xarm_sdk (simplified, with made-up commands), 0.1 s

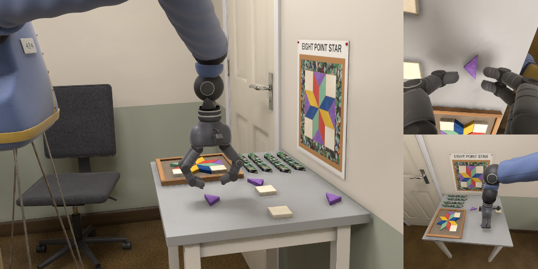R 627 -176 48, -1 1 -100, -99 -14 1, 45, tips 0 -35 159, 15 33 160, -15 33 160. Base. Camera 535 -1299 446, 6 97 -22, 100 -7 -4
arm.set_servo_cartesian([627.2, -176.2, 48.2, 179.7, 0.5, -82.1])
arm.set_gripper_position(251)
arm.move_thumb(0.0, -34.7, 158.8)
arm.move_index(15.2, 33.1, 159.9)
arm.move_middle(-15.2, 32.6, 159.8)
base.move(0.0, 0.0, 0.0)

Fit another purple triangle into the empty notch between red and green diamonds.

arm.set_servo_cartesian([628.8, -178.0, 45.3, 179.8, 0.2, -82.1])
arm.set_gripper_position(252)
arm.move_thumb(0.0, -34.6, 158.8)
arm.move_index(15.2, 32.9, 159.8)
arm.move_middle(-15.2, 32.3, 159.7)
base.move(0.0, -0.1, 0.0)
